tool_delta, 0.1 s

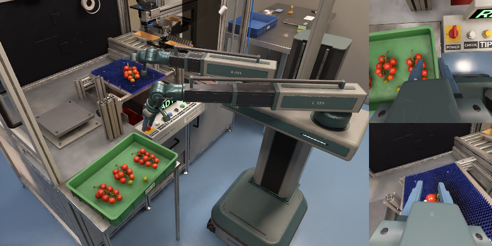R -319 631 1376, -66 36 67, 75 29 59, 34. L -171 768 938, -29 93 22, 60 0 80, 33. Camera 935, 0 62 78, 100 0 0

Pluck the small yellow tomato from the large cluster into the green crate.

R513522537501496512500 L532541501500512500500
